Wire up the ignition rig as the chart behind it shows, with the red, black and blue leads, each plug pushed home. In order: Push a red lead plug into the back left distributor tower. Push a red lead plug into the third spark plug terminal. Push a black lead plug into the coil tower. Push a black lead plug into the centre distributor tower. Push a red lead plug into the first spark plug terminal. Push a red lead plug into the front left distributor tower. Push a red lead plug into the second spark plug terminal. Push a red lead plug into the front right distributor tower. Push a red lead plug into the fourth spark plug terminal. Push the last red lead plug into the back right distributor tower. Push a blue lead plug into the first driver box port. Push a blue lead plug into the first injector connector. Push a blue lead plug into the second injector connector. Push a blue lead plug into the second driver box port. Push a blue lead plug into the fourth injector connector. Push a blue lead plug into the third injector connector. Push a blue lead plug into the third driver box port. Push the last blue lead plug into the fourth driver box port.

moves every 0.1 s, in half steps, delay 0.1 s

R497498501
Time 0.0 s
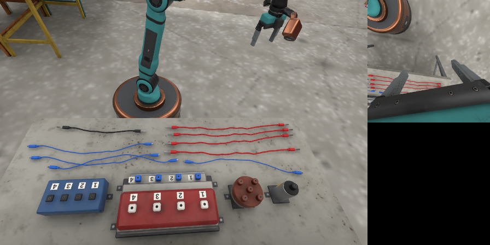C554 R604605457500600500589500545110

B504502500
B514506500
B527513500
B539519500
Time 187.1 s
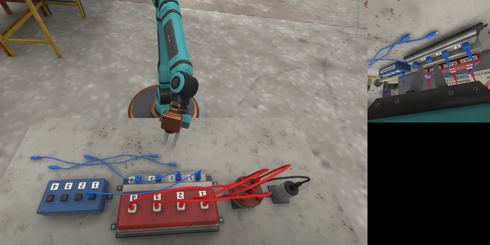C554 R495647332483569430597501476024

R434494508532458496500
R431496509534454498500
R420494508538448499500
R408494509544440504500
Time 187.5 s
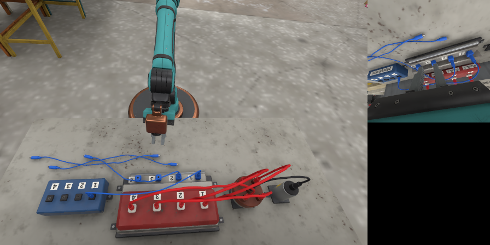C554 R485646333499581441600501499024

R397492508548436509500
R394494507551432513500
R391494507549432520500
R390494507549432523500
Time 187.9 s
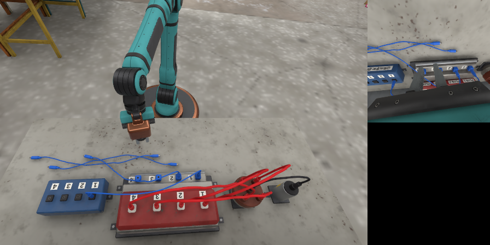C554 R469646334512593465595500532024

R386494505546432530500
R385494503544432535500
R384496498541432539500
R386496497537432543500
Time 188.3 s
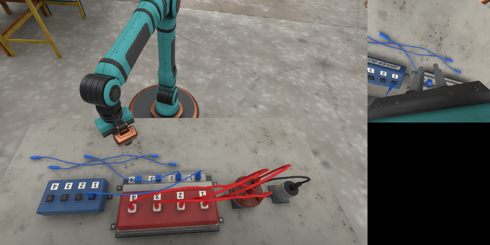C554 R451645335506600493576500566024

R386500496533432546500
R388502496528434549500
R392512498523440547500
R399520496517448541500
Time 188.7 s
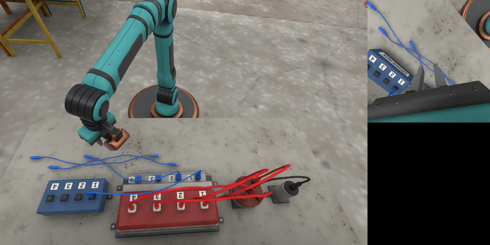C554 R433645334482598510546500589024

R416530496510462530500
R435536496505474522500
R458532499502486514500
R478526501
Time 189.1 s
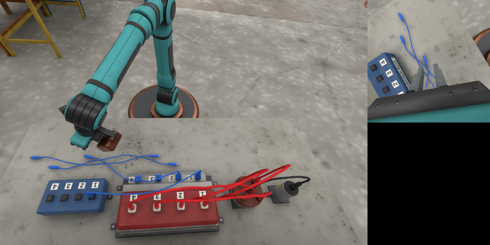C554 R418650333463592510523499597024

hold
hold
hold
R501498504
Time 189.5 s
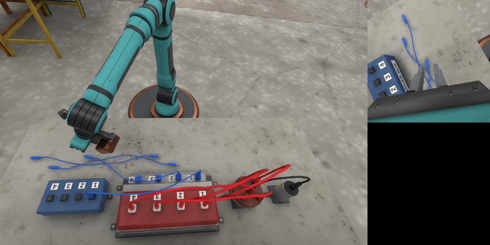C554 R415653333459591509521499598024

hold
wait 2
R500512500
R498532498
R493558495
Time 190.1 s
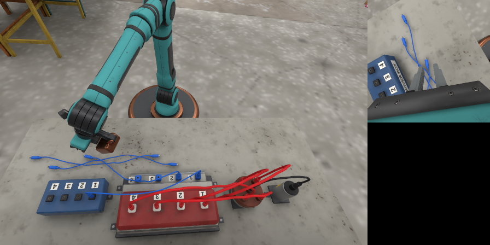C554 R415654333459591509521499598024

R489574494
R484584493498500502500
R483584495
R483572497
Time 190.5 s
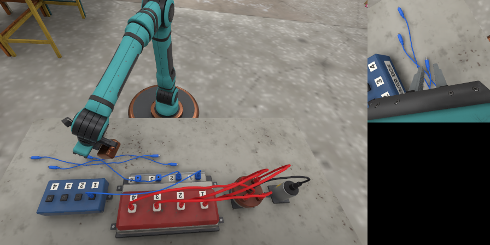C554 R414665332459591509521499598024

R486556501
R490538502
R494524501
hold
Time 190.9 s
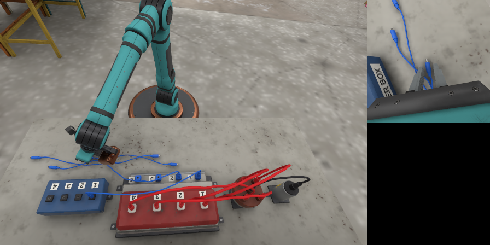C554 R411676331458590509521500598024

hold
hold
hold
R500498502500502500476
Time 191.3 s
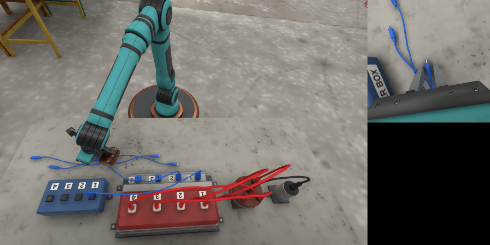C554 R411677331458591509521500598024

hold
hold
hold
R500494502
R500480500
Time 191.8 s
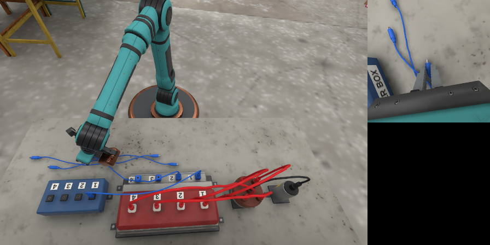C554 R411677331458590509522500598012

R500462498498500498500
R500438490495506489500
R500426480493512475500
R501424469488522456500
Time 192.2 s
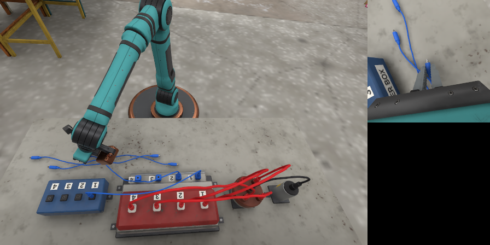C554 R411671330461592509523501597012

R503434460481530441500
R504442455475536432500
R507450451471538430500
R509456445467538431500
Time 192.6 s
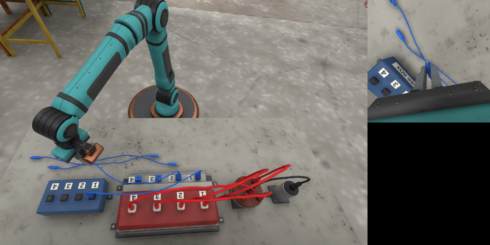C554 R411661324492600503539501592012

R509458441462538431500
R512464435457538434500
R513470435454540437500
R516474434450540439500
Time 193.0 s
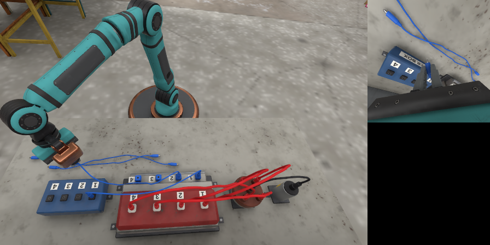C554 R413655314527594481557500582012

R516480434447540442500
R519486432443538444500
R518488431443538447500
R519494435444536454500
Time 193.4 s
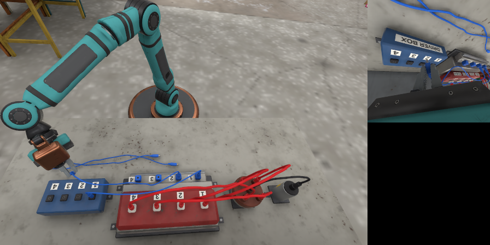C554 R416652302547572449573501568012

R517498438449534461500
R520506442461526472500
R521510446476518482500
R521512458487510491500
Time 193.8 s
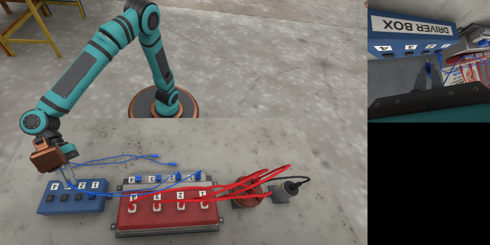C554 R419652292549545425584500554012

R514508474
R510504487
hold
hold
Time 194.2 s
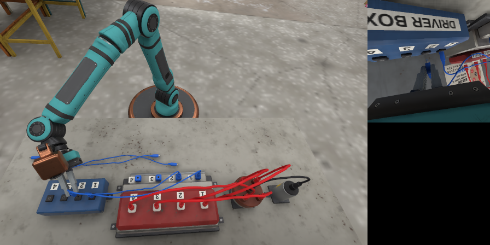C554 R421654287547541422586500552012

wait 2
R501498503
R501502503502500501500
R501506503
R501508503503500502500
R502510504
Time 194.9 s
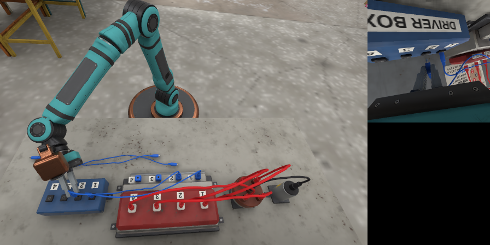C554 R421655287547541422586500552012

R501510503
R501512503
R501512503
R501512503
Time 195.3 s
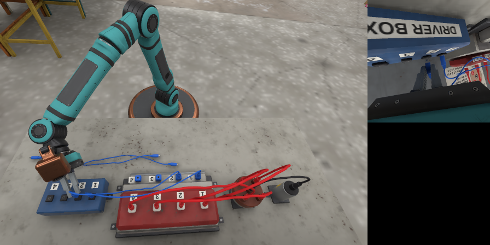C554 R421657287547543423586500552012

R501514503
R501516503
R501518503
R501520503
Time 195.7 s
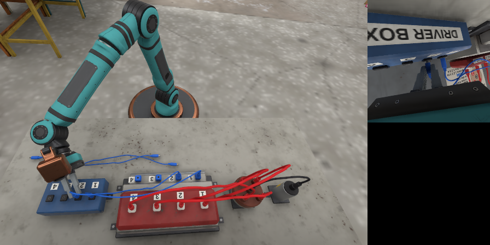C554 R421658287547542422586500552012

R501520503
hold
R501498503500500500500
R501498503503500502500
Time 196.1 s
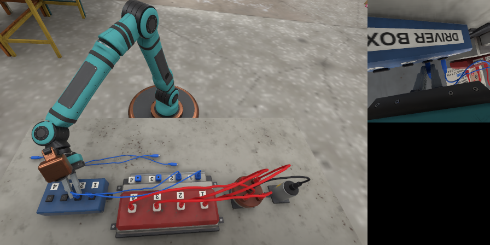C554 R421660287547541422586500552012

hold
R501498503502500501500
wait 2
R501498503502500501500
hold
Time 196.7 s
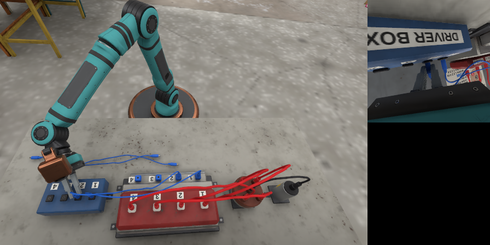C554 R421660287547542422586500552012

R501500503
hold
R501502503
hold
hold
R501496503500500500500
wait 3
R501496503500500500515
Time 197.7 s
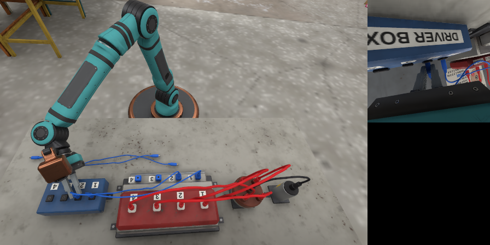C554 R421660287547542422586500552012

R501496503500500500512
hold
hold
R498496508
R490492520
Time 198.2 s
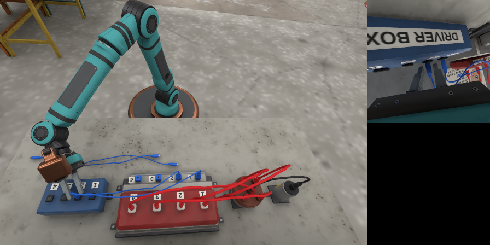C554 R421659287547542422586500552024

R479482539
R465466561
R456454584502500501500
R451444604503504502500
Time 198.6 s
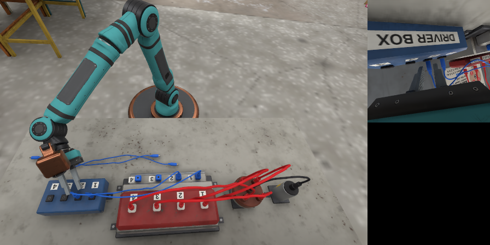C554 R418658292547542422586500552024

R464444614509512505500
R495456609519528511500
R528474595533544515500
R553488576542556515500
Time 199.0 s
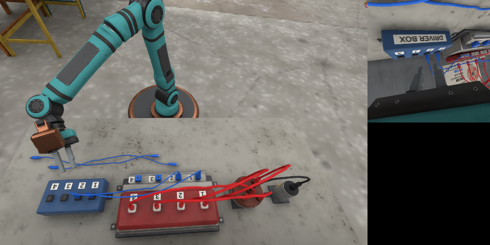C554 R412650308542546422588500547024

R559494560546560514500
R557496548543558511500
R554496539541554509500
R552496536538552505500
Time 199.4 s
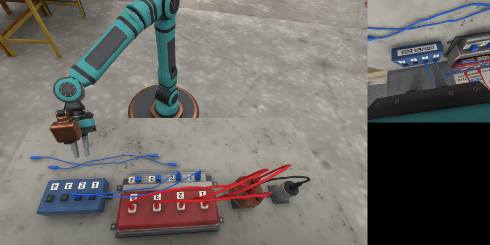C554 R421649319514567427598499518024

R555496534538552502500
R557498534540554499500
R561498536544558494500
R564500535545564491500
